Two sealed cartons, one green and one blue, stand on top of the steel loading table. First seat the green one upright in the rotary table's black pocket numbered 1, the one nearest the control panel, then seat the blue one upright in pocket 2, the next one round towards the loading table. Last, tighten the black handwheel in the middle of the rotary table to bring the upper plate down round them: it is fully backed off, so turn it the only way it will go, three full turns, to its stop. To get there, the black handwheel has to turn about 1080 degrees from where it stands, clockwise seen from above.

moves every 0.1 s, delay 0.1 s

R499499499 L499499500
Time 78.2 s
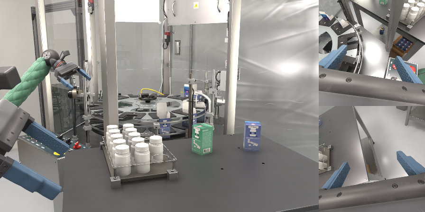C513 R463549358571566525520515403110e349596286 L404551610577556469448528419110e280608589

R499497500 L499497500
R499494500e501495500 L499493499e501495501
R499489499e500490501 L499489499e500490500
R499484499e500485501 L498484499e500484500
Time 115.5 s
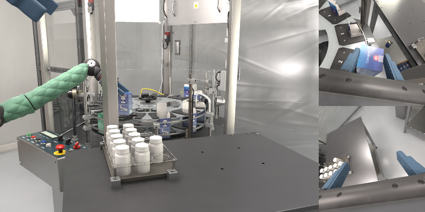C513 R463490357571566525520515403110e349537286 L458564614580557481477500403054e320578554

L510503518499500500500
L509504516
L505504511
L502503505
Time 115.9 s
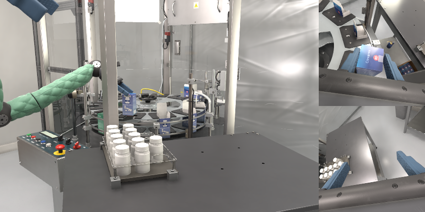C513 R463490358571566525520515403110e349537286 L463566620580557480477499403054e324576558

L500502502
L499503500
L499505500
L499510500
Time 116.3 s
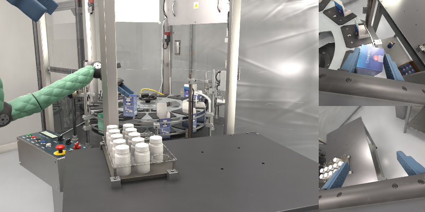C513 R463490357571566525520515403110e349537286 L463568621580557481477500403054e325576558

L499519500
L499527500
L499532500
L498534500
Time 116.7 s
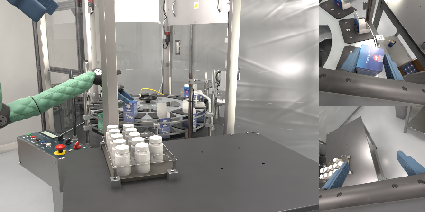C513 R463490357571566525520515403110e349537286 L463580620580557480477499403054e324578555

L498530500
L499522500
L499516500
L499509501
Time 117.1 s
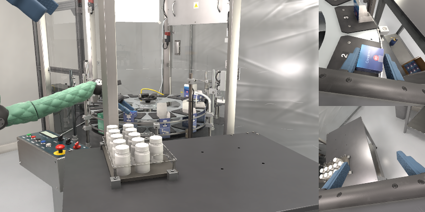C513 R463490357571566525520515403110e349537286 L463591620580557481477500403054e323579551

L499505501
L499503500
hold
hold
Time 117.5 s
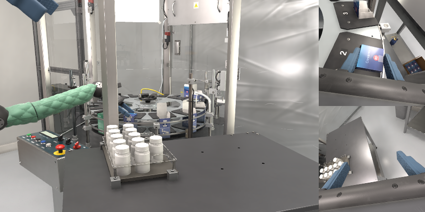C513 R463490357571566525520515403110e349537286 L463593620580557481477500403054e323579551

L499498501
hold
L499499501500500500518
L499499500
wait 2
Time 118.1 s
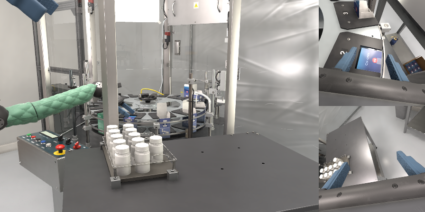C513 R463490357571566525520515403110e349537286 L463593620580557481477500403072e323579551

L499497500
L499487501
L499478501
L499483500
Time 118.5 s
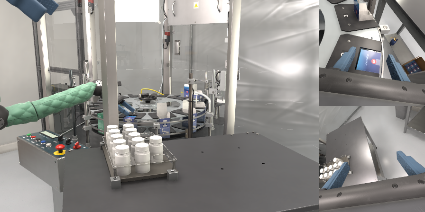C513 R463490357571566525520515403110e349537286 L463588621580557481477500403072e323579552

L499493500
hold
hold
hold
hold
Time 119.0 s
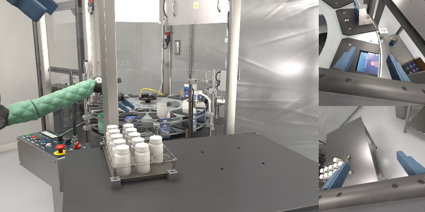C513 R463490357571566525520515403110e349537286 L463587620580557481477500403072e323578553

L499499500
L499499499
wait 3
L500493511501496500460
L500486523501491500460
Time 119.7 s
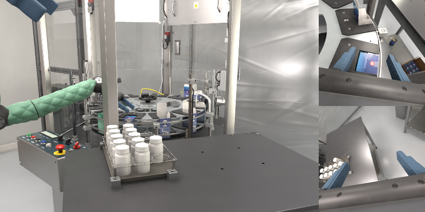C513 R463490357571566525520515403110e349537286 L463587621580557481477500403072e324578553

L501479532500486500460
L501476538500483500460e515498504
L501475541500482500476e517498505
L501476540500482500500
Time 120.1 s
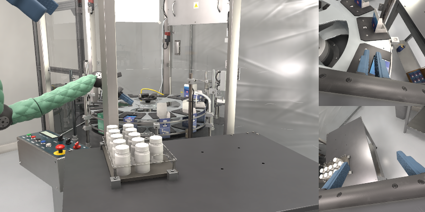C513 R463490357571566525520515403110e349537286 L463578636582557499499500400000e329578554

L501477540501481499500
L501478539501481499500
L500481539500482500500
L500481541500482500500
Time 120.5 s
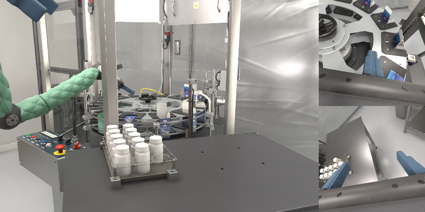C513 R463490357571566525520515403110e349537286 L464568653579557522527500404000e340577554

L499481543500481502500e553494491
L498484542498482504500e574491481
L499487539497483506500e580484484
L499489535496485508500e574477492
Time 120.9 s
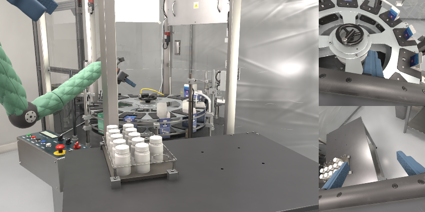C513 R463490358571566525520515403110e349537286 L464561672569560541551499414000e367573550

L498491529494488509500e562475499
L497493522494490508500e550476503
L497495515495493507500e537480502
L497496509496495505500e527484502
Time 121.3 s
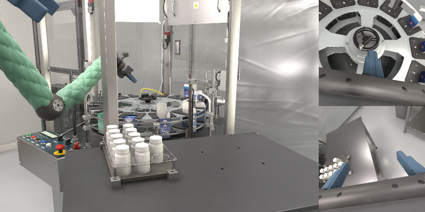C513 R463490357571566525520515403110e349537286 L463558684554571546565499424000e389563551

L498497505498498503500e515491501
hold
hold
hold
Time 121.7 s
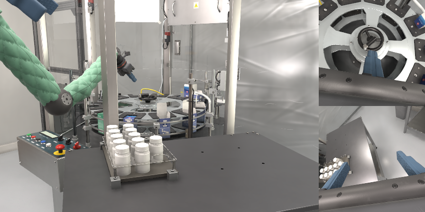C513 R463490357571566525520515403110e349537286 L463558685550574545567500426000e392561551

L507508503
L516517507500499501500
L520524509
L521530509e505494507
